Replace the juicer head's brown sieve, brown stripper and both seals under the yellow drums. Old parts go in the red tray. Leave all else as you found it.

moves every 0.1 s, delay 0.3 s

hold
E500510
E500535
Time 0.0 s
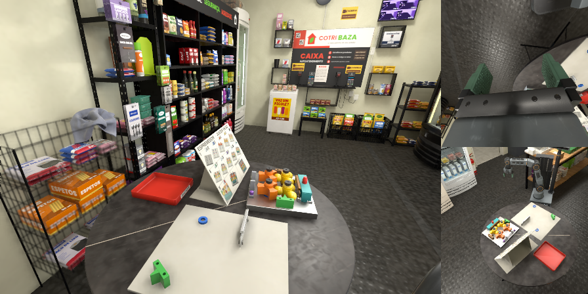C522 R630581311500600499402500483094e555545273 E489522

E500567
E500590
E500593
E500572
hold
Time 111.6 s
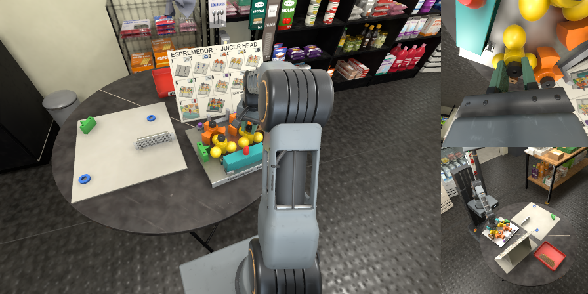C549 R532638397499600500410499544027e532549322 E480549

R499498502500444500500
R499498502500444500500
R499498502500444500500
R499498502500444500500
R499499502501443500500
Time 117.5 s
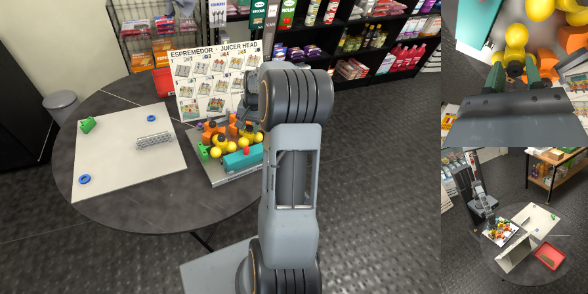C549 R532638397500600500410500544039e532549322 E480549

R500500500500556500500
R501500500500556500500
R500499500500555500500
R500499500500556500500
R499499500500556500500
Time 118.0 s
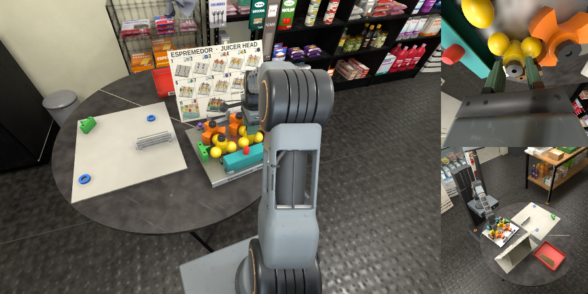C549 R532638397500600500491499600039e532549322 E480549

R499500500500556500500
R499500500500556500500
R500500500500552500500
R500499500500533500500
R500499500500513500500
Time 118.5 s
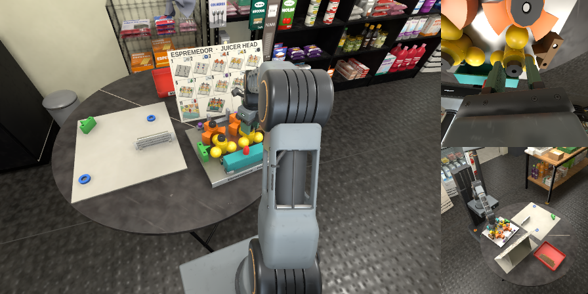C549 R531638397500600500580500560039e532549322 E480549

hold
hold
R500501500500499500494
hold
hold
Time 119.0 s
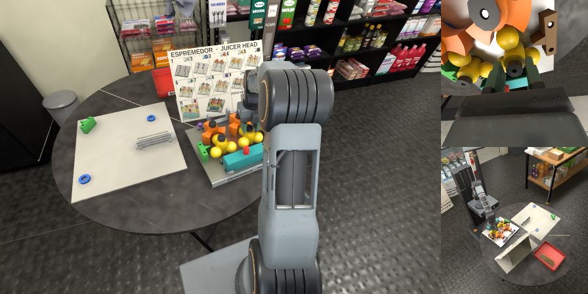C549 R531638397500600500597500523039e532549322 E480549

R500500500500500500504
hold
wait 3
R500500500500500500467
hold
hold
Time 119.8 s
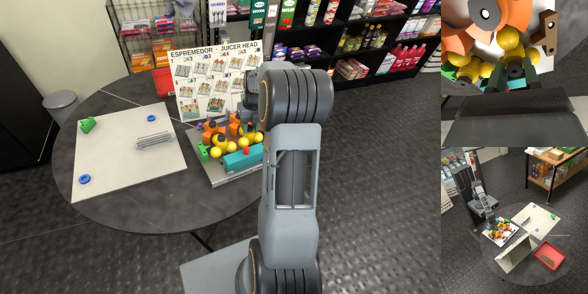C549 R531638397500600500597500524033e532549322 E480549

hold
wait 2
R500500500500478500500
R501500500500456500500
R501500500500447500500
R501499500500447500500
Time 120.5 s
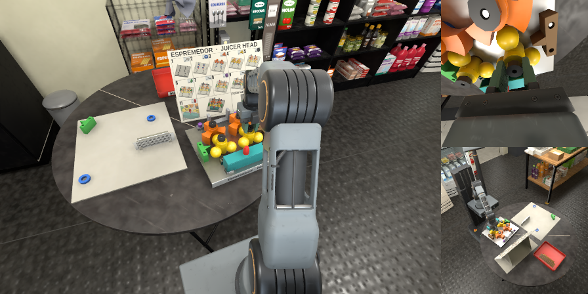C549 R531638397500600500596500527028e532549322 E480549

R500499500500447500500
R500499500500447500500
R501499500500446500500
R501499500500446500500
R501498500500447500500
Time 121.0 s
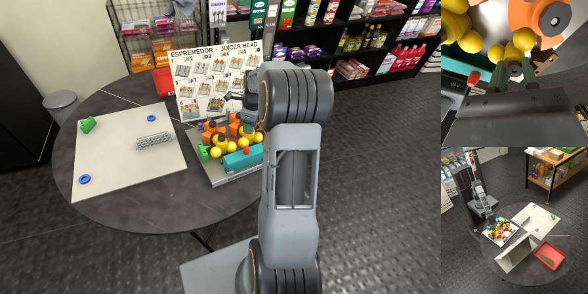C549 R531638397500600500534500594028e532549322 E480549

R501498500500450500500
R501498500500468500500
R501498500500488500500
hold
hold
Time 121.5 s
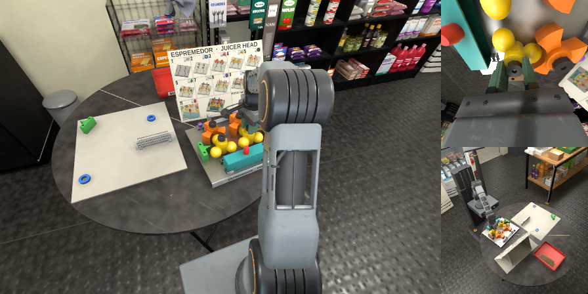C549 R532638397499600500445500583028e532548321 E480549

R501498500500479500500
R501498500500457500500
R501498500500447500500
R501498500500447500500
R500498500500447500500
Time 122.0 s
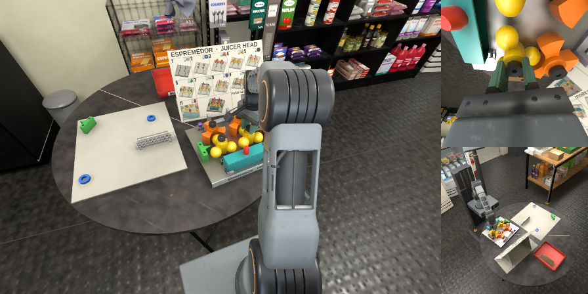C549 R532638397499600500426499567028e532548321 E480549

R500498500500446499500
R500498500500446499500
R500498500500446500500
R499498500500446500500
R499498500500450500500
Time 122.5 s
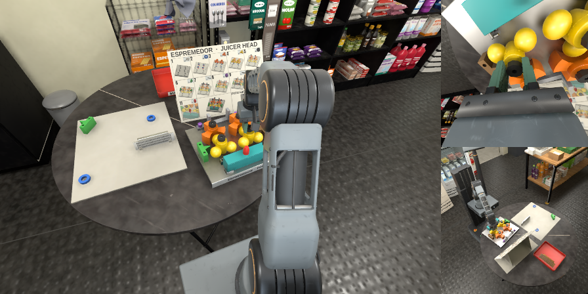C549 R532638397499600500403499476028e532548321 E480549

R499498500500468500500
hold
hold
hold
R499498500500479500500
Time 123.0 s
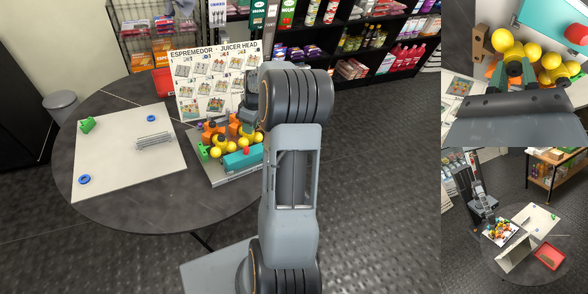C549 R532638398500600499447499415028e532549322 E480549

R499498500500457500500
R499498500500447500500
R499498499501447500500
R499498499501447500500
R499498499500446500500
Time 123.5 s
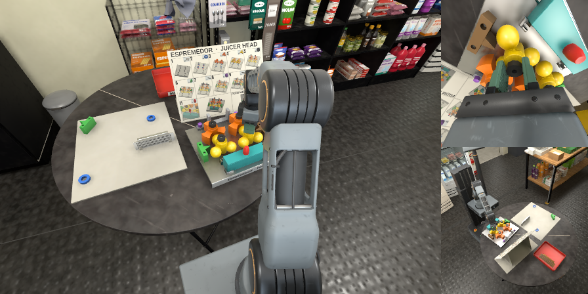C549 R531638398500600499484499401028e532549322 E480549

R499499499500446500500
R500499499500446500500
R500499499500447500500
R500498500500450500500
R500498500500468500500
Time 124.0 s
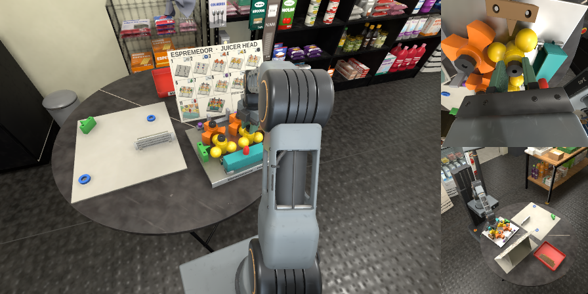C549 R531638397501600500573499432028e532549321 E480549

hold
hold
R500498499500500500500
R500499499
R500500499
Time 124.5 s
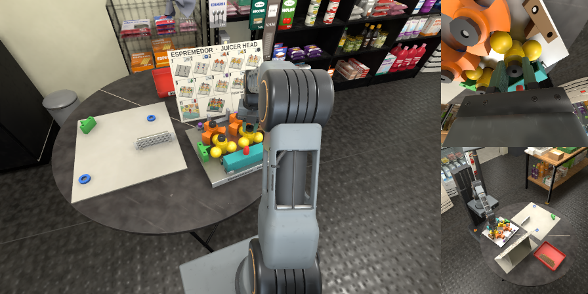C549 R531638397501600500598499483028e532549321 E480549

R500501499500500500515
R500501499500500500511
hold
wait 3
R499500500500503500500
R499500500500522500500
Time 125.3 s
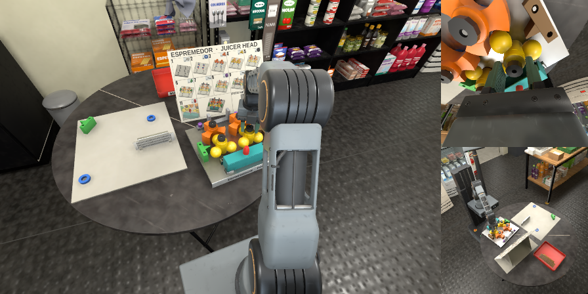C549 R531638397501600500598499483039e532548322 E480549

R500500501500542500500
R501500501500551500500
R500500500500553500500
R500500500500554500500
R500500500500554500500
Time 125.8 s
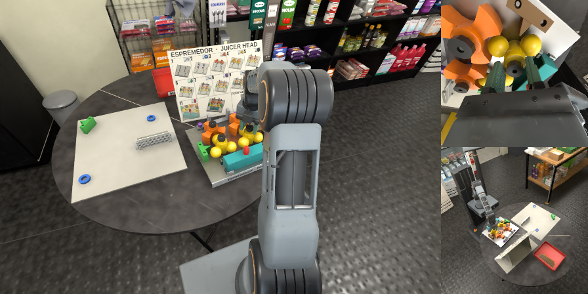C549 R531638397501600500584499445039e532549322 E480549

R500500500500553500500
R500499500500553500500
R500500500500553500500
R500500500500554500500
R500501500500554500500
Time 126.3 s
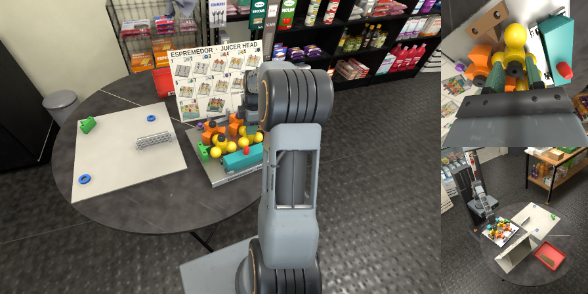C549 R531638398501600499502499400039e532549322 E480549

R500500500500553500500
R500500499500553500500
R500500499500554500500
R500499500500554500500
R501499500500553500500
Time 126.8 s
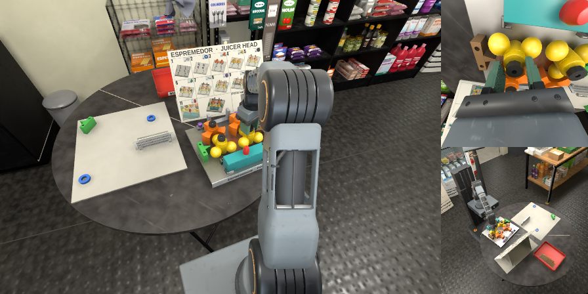C549 R532638398500600499418500442039e532549322 E480549

R501500500500553500500
R500500500500553500500
R499500500500554500500
R500499500500554500500
R500500500500553500500
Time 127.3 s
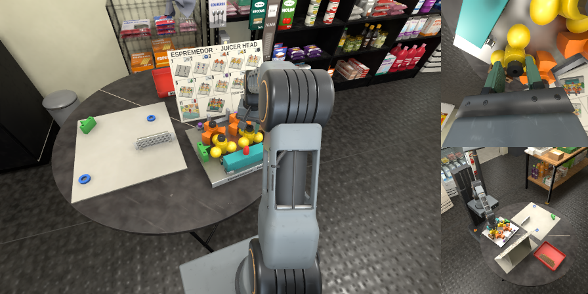C549 R532638397500600500407500536039e532549322 E480549

R500500500500553500500
R500500500500553500500
R501500500500554500500
R500500500500554500500
R500500501500553500500
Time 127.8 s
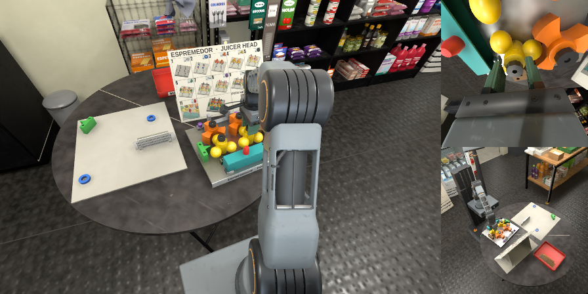C549 R532638397500600500477500597039e532549322 E480549

R499500501500553500500
R500500500500554500500
R500500499500554500500
R500500500500550499500
R500500500500531499500
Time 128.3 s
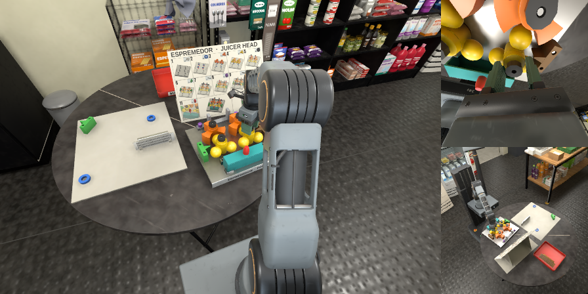C549 R531638397500600500568500573039e532549322 E480549

R500500500500512500500
hold
hold
R500500500500499500461
hold
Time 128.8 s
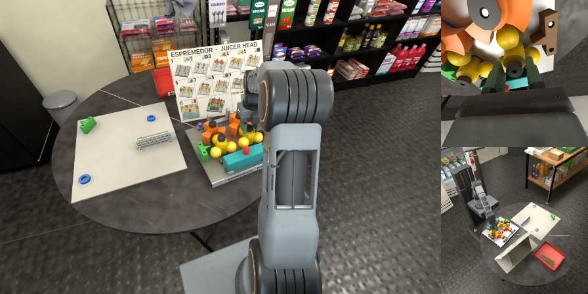C549 R531638397500600500597500524039e532549322 E480549

hold
hold
hold
hold
hold
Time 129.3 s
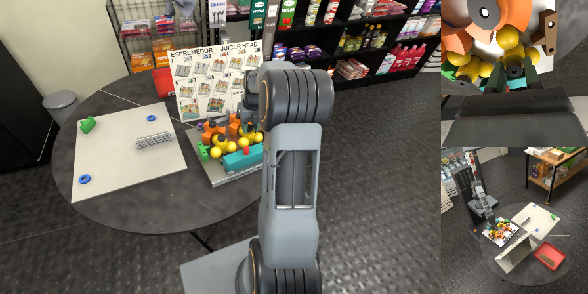C549 R531638397500600500597500524030e532549322 E480549

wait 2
R500500500500479500500
R500499501500457500500
R500499500500447500500
R500499500501446500500
R500499500500446500500
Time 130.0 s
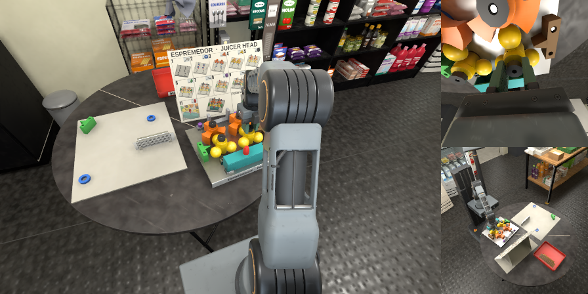C549 R531638397500600500590500543028e532549322 E480549

R500499500500447500500
R500498500500447500500
R500498500500446500500
R500498500500446500500
R500498500500447500500
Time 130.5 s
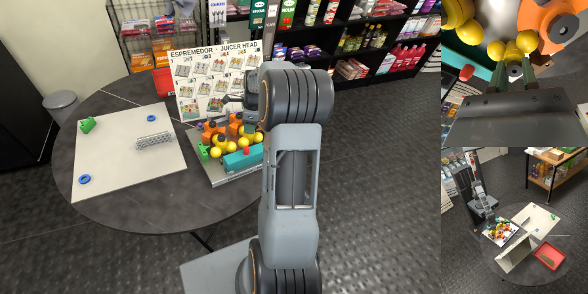C549 R532638397500600500515500599028e532549322 E480549

R499498500500447500500
R499498499500446500500
R500498499500446500500
R499498499500446500500
R499498499500447500500
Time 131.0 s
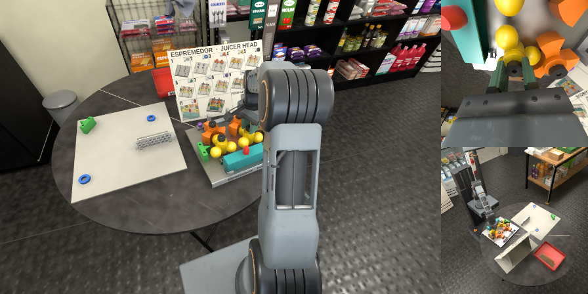C549 R532638397500600500426500567028e532549321 E480549

R500498499500447500500
R500498499500446500500
R500498499500446500500
R500498499500447500500
R500498499500447500500
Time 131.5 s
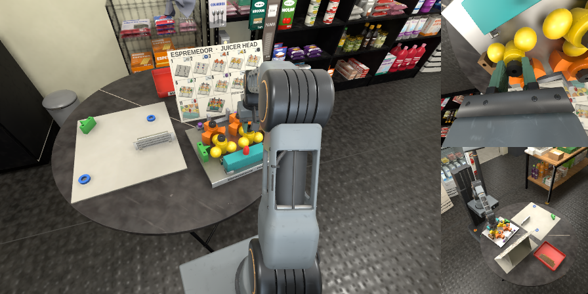C549 R532638397500600500403499476028e532548321 E480549

R500498500500446500500
R500498500500446500500
R500498500500447500500
R500498500500447500500
R500498500500446500500
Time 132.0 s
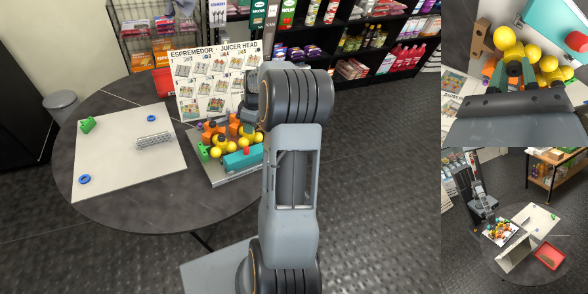C549 R531638398500600499466499406028e532548321 E480549

R500498500500446500500
R500498500500447500500
R500498500500447500500
R500498500500446500500
R500498501500450500500
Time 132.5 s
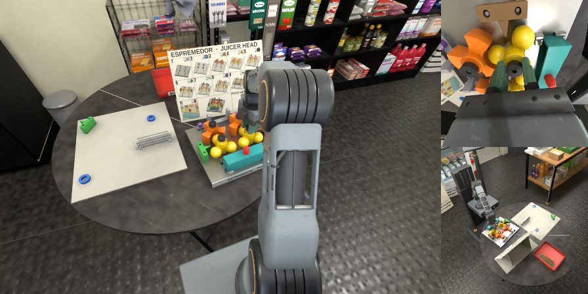C549 R531638397501600500558499419028e532549322 E480549

R500498501500468500500
hold
hold
R500499501501500500500
hold
